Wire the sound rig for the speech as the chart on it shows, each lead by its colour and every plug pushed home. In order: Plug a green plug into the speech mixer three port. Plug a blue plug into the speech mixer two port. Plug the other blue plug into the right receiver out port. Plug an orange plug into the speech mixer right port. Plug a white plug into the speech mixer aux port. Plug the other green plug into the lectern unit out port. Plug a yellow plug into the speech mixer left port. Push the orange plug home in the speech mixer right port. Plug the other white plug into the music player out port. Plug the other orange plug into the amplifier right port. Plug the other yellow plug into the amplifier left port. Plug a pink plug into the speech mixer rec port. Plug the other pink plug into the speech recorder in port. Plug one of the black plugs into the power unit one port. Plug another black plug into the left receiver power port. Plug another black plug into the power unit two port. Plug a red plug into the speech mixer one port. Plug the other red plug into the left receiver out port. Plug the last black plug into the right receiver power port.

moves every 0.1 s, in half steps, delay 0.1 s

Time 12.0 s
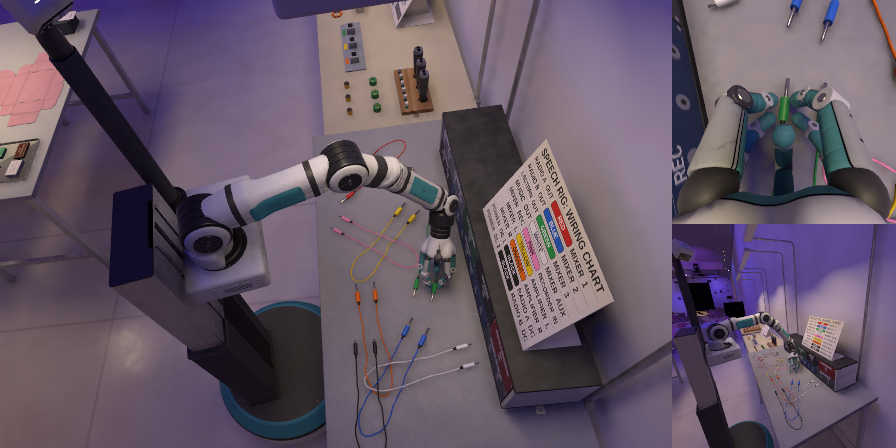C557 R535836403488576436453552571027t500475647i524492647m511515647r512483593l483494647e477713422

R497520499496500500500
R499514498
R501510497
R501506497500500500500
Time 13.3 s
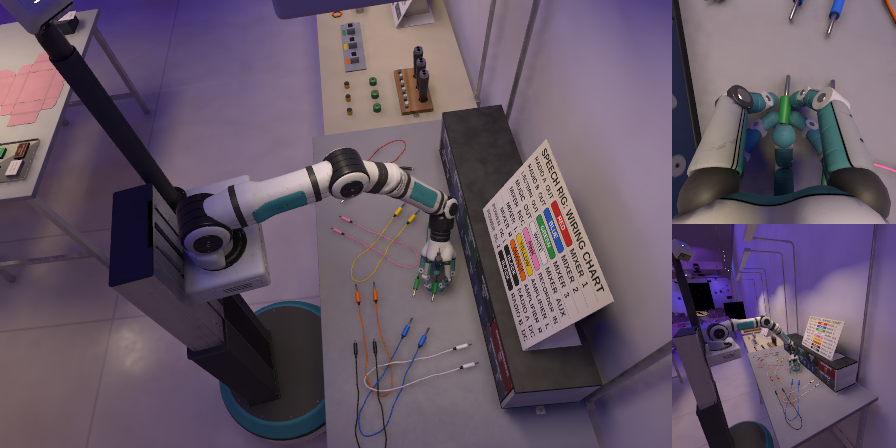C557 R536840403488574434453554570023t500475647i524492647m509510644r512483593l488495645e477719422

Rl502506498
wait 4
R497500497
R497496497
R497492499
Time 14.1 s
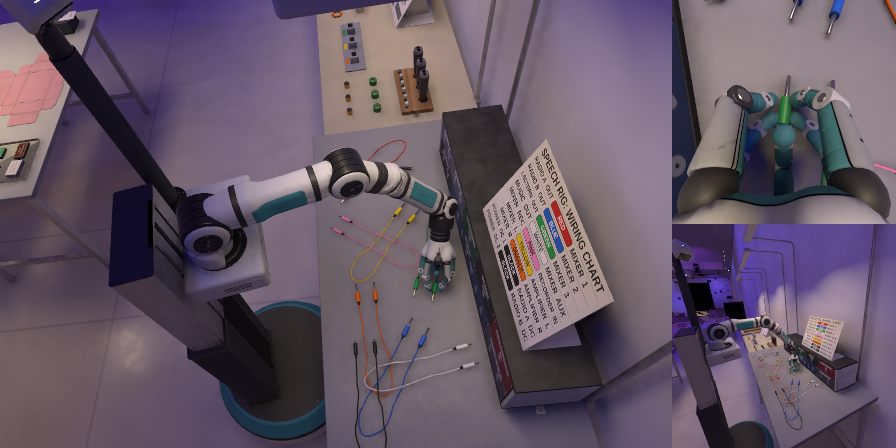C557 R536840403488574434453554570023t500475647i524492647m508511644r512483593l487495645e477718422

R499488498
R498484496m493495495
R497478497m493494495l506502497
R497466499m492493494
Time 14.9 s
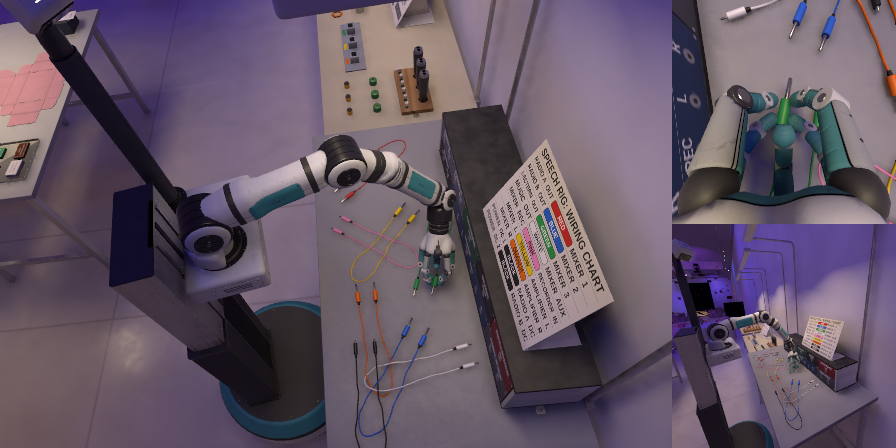C557 R535829404492575434449554567023t500475647i524492647m505511643r512483593l484496646e475706423

R479476537500450500500
R476486536501446502500
R476490536501444502500
R479492537500444500500
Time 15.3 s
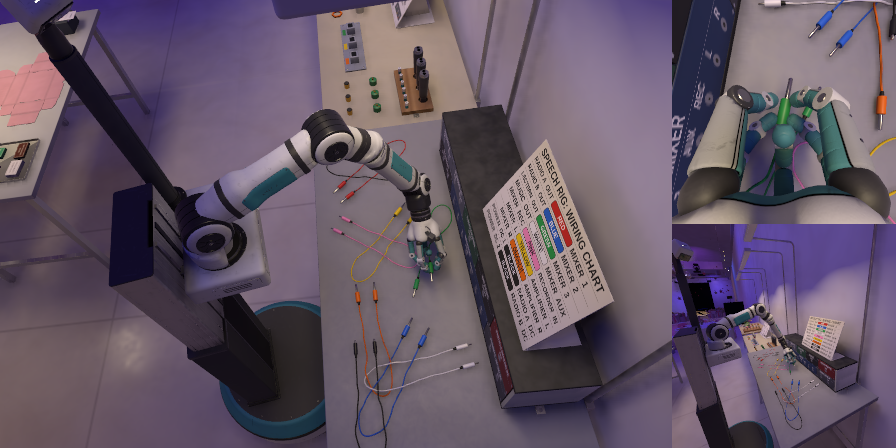C557 R531823413516575436428554544022t500475647i524492647m505511643r512483593l484496646e469692430

R479494539500446500500
R479496537500446500500
R481496536502444499500
R483496537502444499500
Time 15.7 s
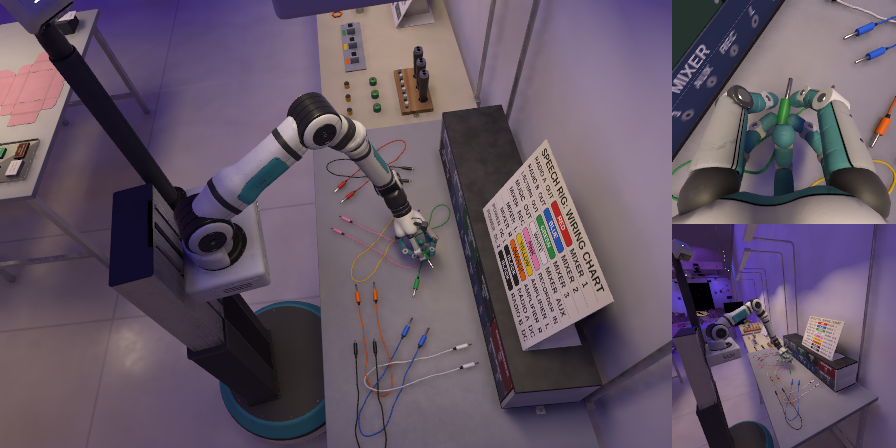C557 R527822424544575450416553505022t500475647i524492647m505511643r512483593l484496646e462682434

R487498536500444500500
R489500537500444500500
R493502540502444499500
R501506539502446499500
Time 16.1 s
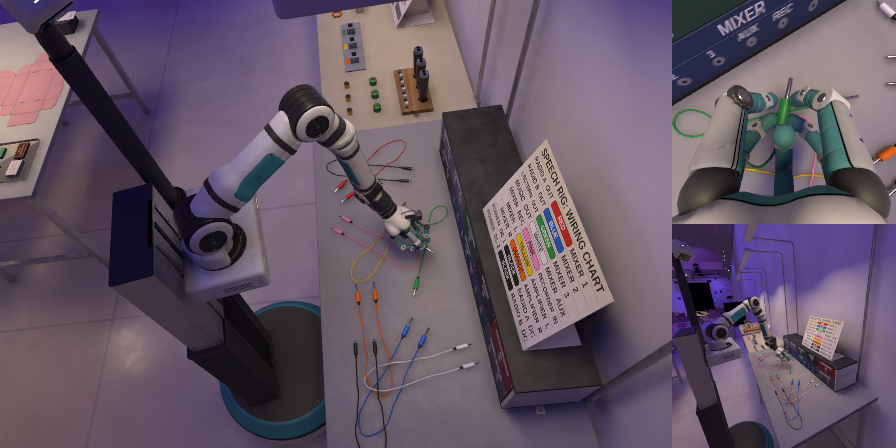C557 R525822433561575473421553469022t500475647i524492647m505511643r512483593l484496646e460679434

R511514532502446499500
R533524521502450499500
R550530510502456499500
R555530503502472499500
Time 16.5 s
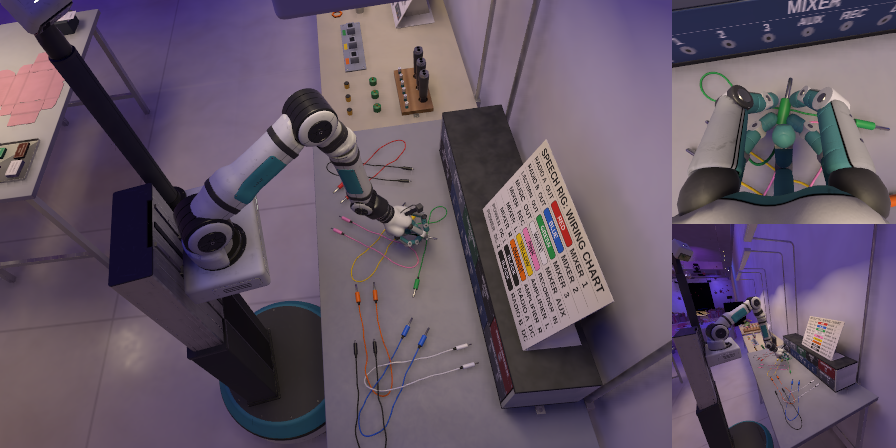C557 R529827441566575498438553442022t500475647i524492647m505511643r512483593l484496646e466683429

R557524502
R551512503500498500500
R539502499
R520498496
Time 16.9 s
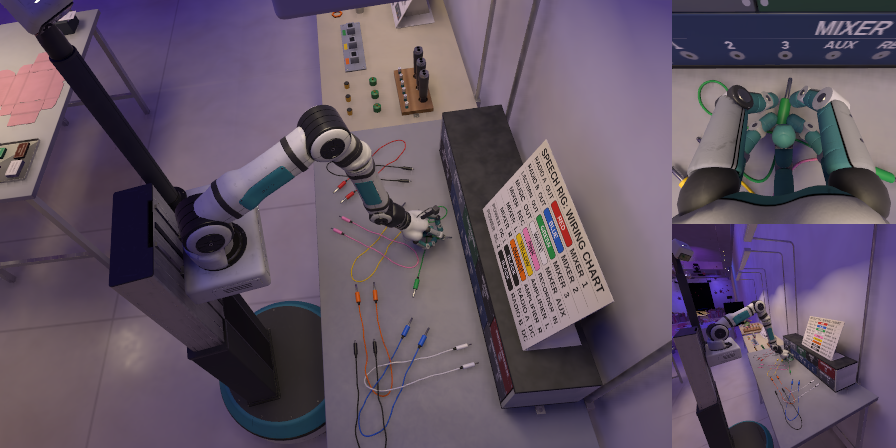C557 R541832442566575504443553437022t500475647i524492647m505511643r512483593l484496646e469689426

hold
hold
hold
R503498497502488499500
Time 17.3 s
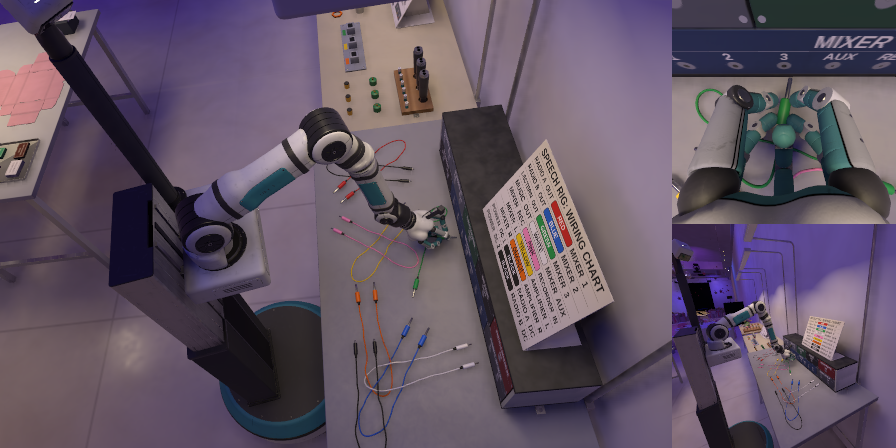C557 R543832442566575504443553437022t500475647i524492647m505511643r512483593l484496646e470689426

R507496497499480498500
R505496496497486499500
hold
R499498498
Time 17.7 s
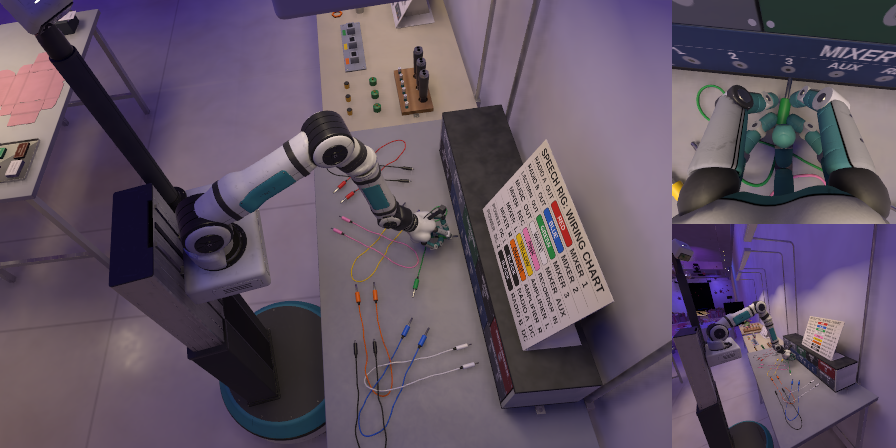C557 R544831442566575510450553431022t500475647i524492647m505511643r512483593l484496646e471689423

hold
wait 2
R500498496
hold
R500498496
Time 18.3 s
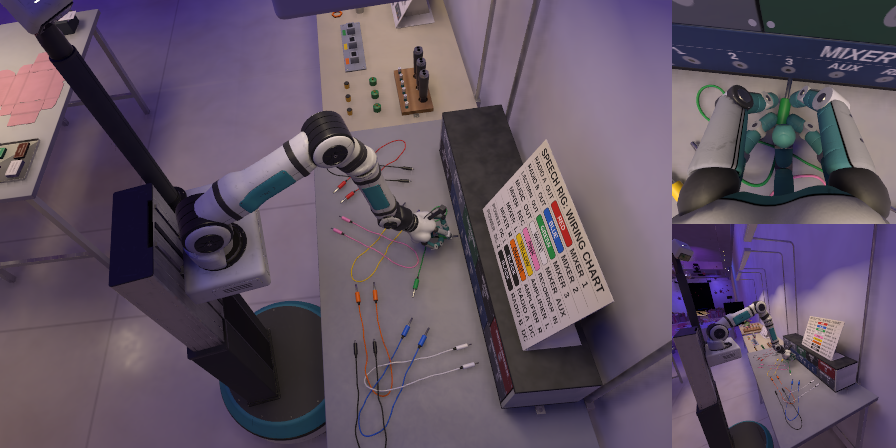C557 R544832442566575510450553431022t500475647i524492647m505511643r512483593l484496646e471689423

R500498496
hold
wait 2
R500496500
R500496500500498500500
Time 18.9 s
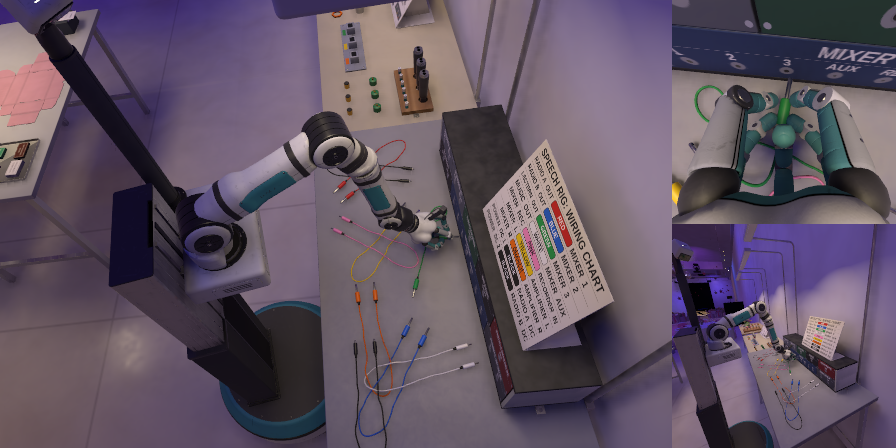C557 R544832441566575510450553431022t500475647i524492647m505511643r512483593l484496646e471689423

R500498500498498501500
R502498499
R506498498
R507498497
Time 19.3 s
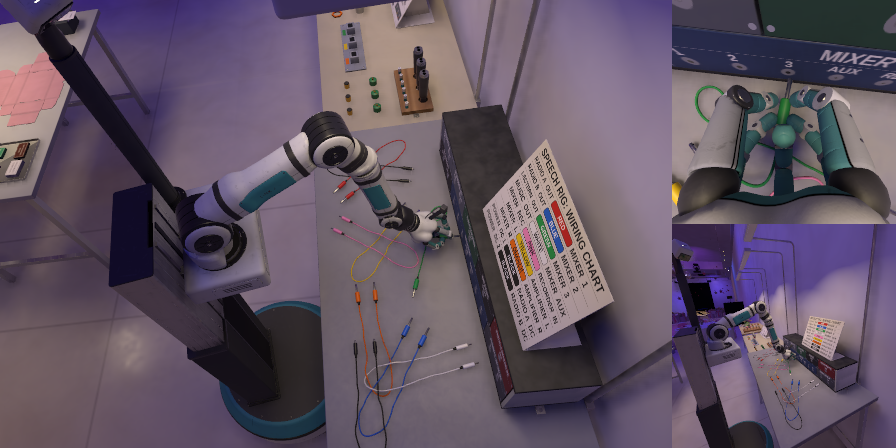C557 R545831442565575510451552430022t500475647i524492647m505511643r512483593l484496646e471689423

R507498497
R506498498
R506498500
hold
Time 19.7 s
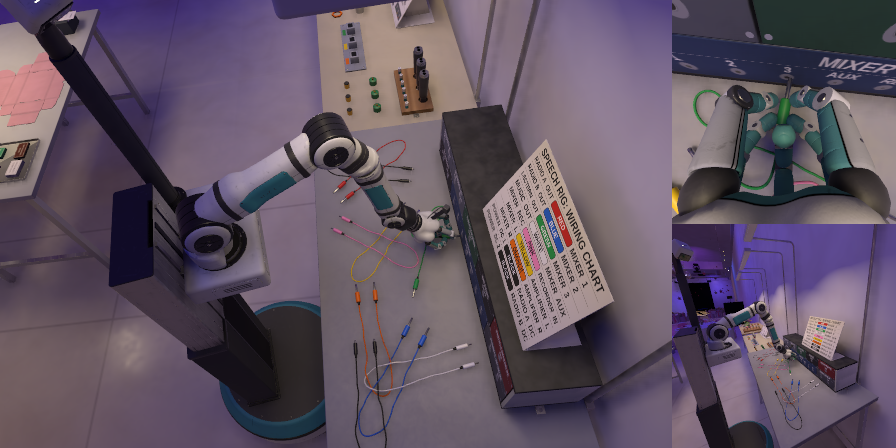C557 R547832442565575510451552430022t500475647i524492647m505511643r512483593l484496646e471690422

hold
hold
R494498496
R490498496
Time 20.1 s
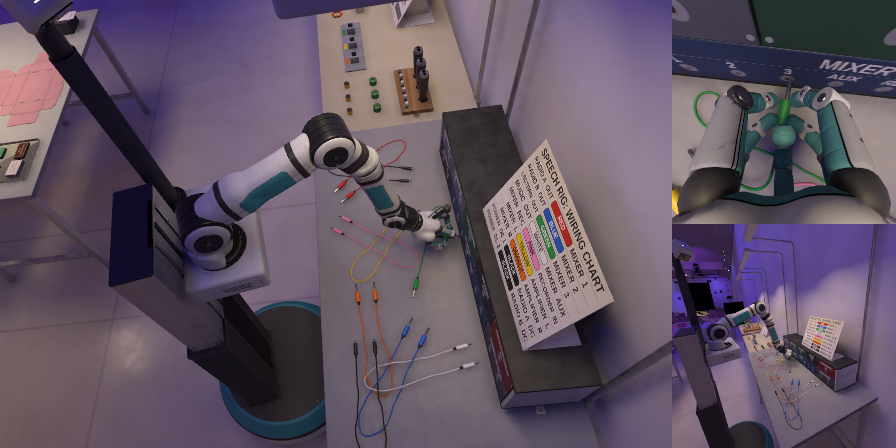C557 R547831442565575510451552430022t500475647i524492647m504512643r512483593l483496646e471690422

R487498495
R487496495
R490496498
hold
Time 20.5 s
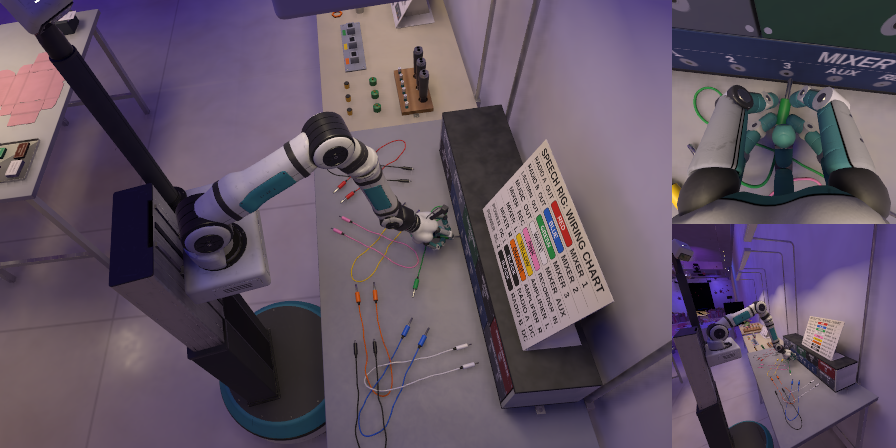C557 R545831441565575510451552430022t500475647i524492647m504511643r512483593l483496646e471689423

hold
hold
hold
R499498498500498500500
hold
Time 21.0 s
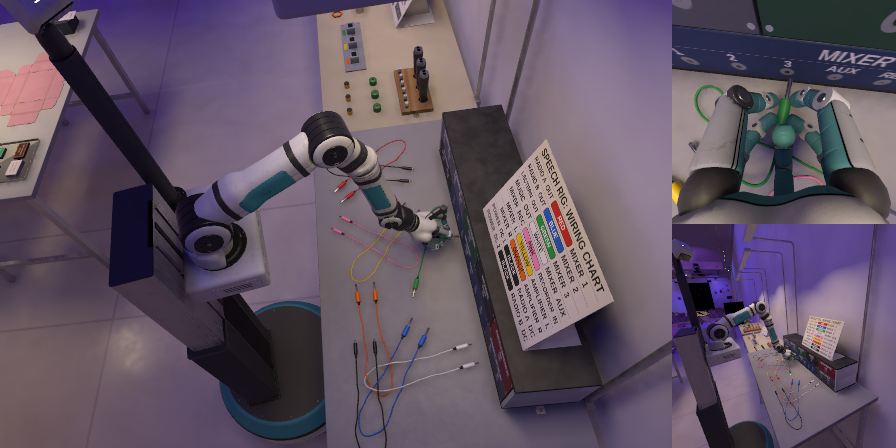C557 R544831442565575510451552430022t500475647i524492647m504511643r512483593l483496646e471689423

hold
hold
hold
hold
R498498496
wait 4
R500498500
R500498500497498499500
R500498500
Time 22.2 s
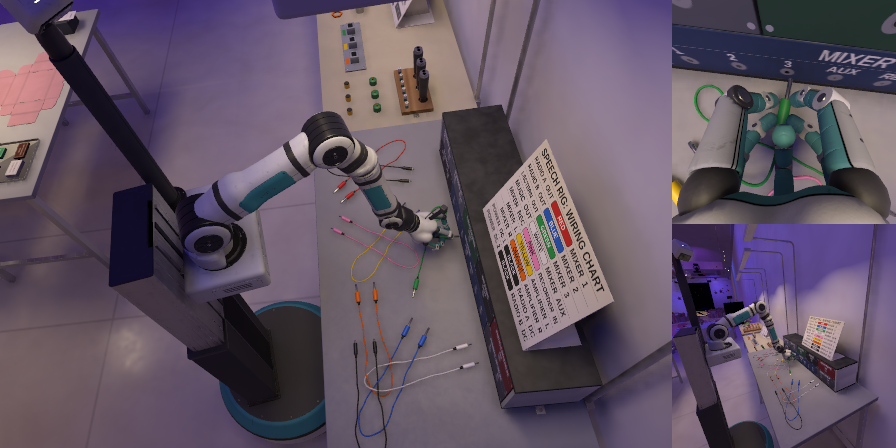C557 R545831442565575510451552430022t500475647i524492647m504511643r512483593l483496646e471689423

R502498499
R506498498
R506498500
R506498500
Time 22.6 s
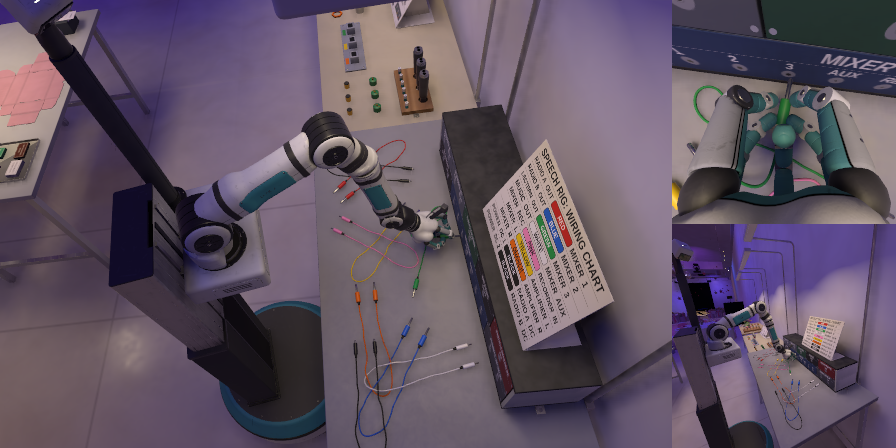C557 R545831442565575510452551429022t500475647i524492647m504511643r512483593l483496646e471689423

R506498500
R506498498
R504498498
R501498497
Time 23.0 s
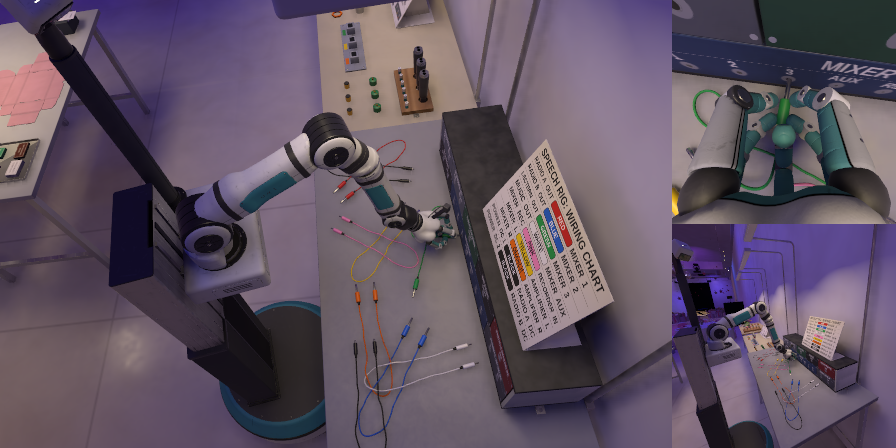C557 R547831442565575510452551429022t500475647i524492647m504511643r512483593l483496646e471690423

hold
hold
R499498498
hold
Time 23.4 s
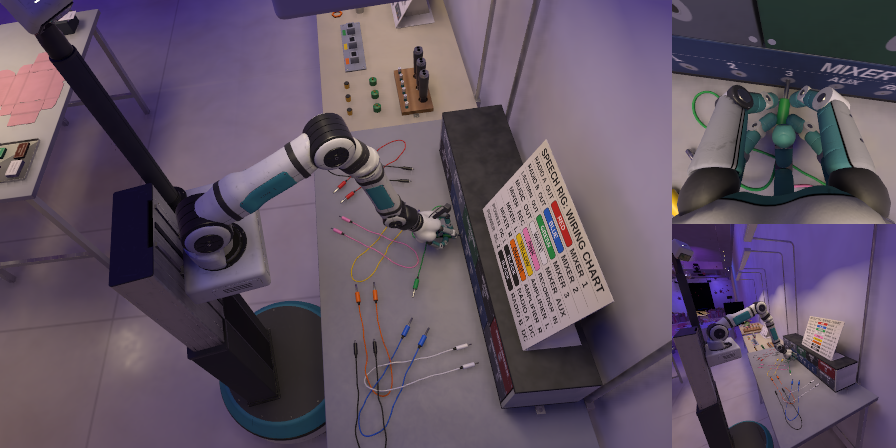C557 R547831442565575510452551429022t500475647i524492647m504511643r512483593l483496646e471690422

hold
R499498498
hold
hold
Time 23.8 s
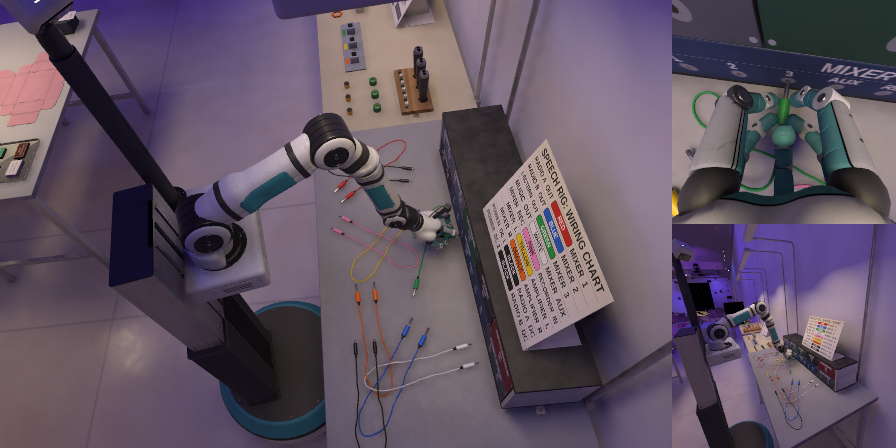C557 R548832442565575510452551429022t500475647i524492647m504511643r512483593l483496646e471690423

R499498498500498500500
R502496499
hold
R499498498
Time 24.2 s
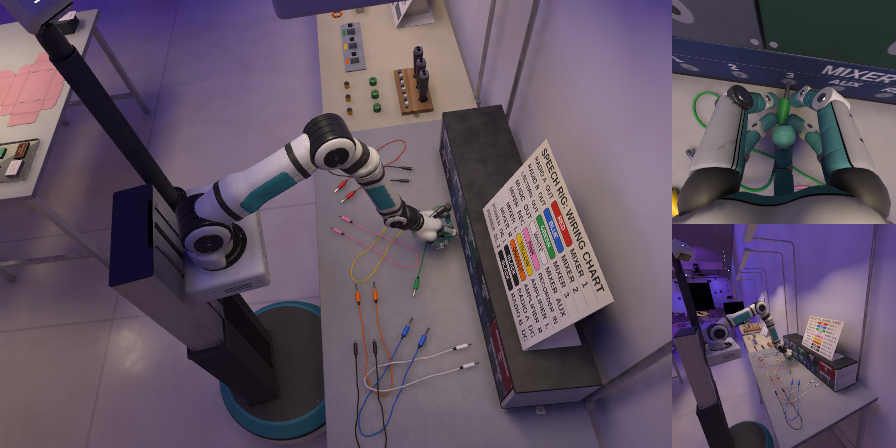C557 R548831442565575510453551428022t500475647i524492647m504511643r512483593l483496646e471690422

hold
hold
R497498497
R491498495
R487498495
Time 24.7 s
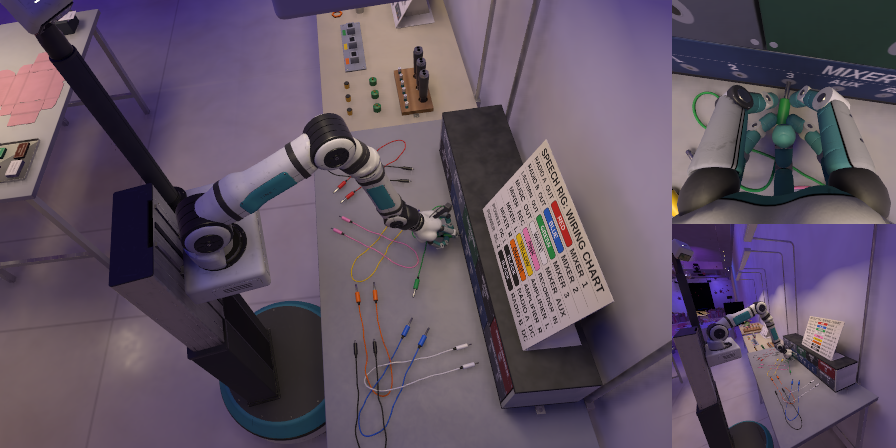C557 R548832442565575510453551428022t500475647i524492647m504511643r512483593l483496646e471690422

R482498494
R483498496
R490498498
R497498497
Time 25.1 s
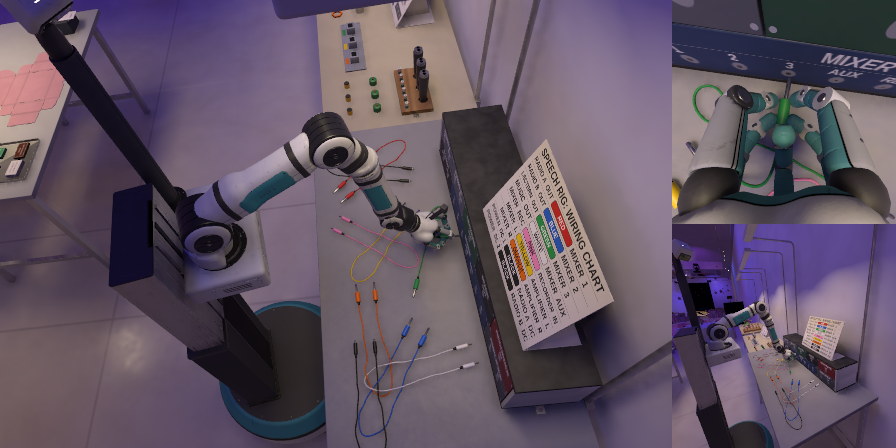C557 R545832442565575510453551428022t500475647i524492647m504511643r512483593l483496646e471689423

hold
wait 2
R498498501 B500499500
R497498503 B500497500
R498498505 B499496500
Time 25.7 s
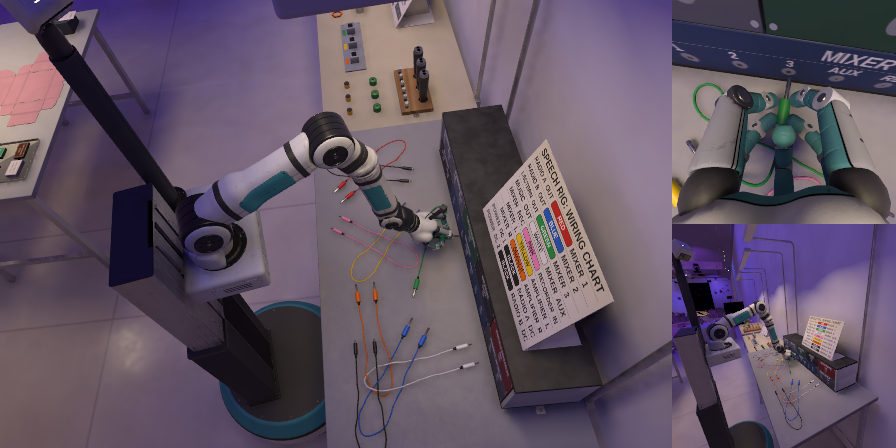C557 R544832442565575510453551428022t500475647i524492647m504511643r512483593l483496646e471689423

R498498510 B499494500
R497498514 B499492500
R498498516 B498490500
R497498519 B498489500
